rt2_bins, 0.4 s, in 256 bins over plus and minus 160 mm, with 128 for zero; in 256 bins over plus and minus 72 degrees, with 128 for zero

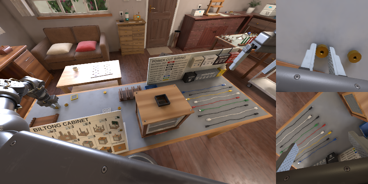R 520 -360 1232, 0 0 -100, 0 100 0, 110. L 377 771 776, 0 0 -100, 52 -86 0, 26. Base. Head 12 50. Camera 125 16 1455, 63 13 -77, 21 -98 0

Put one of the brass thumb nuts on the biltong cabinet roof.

0 128 128 128 128 128 128 0 128 126 141 128 128 128 225 128 128 128 128 128
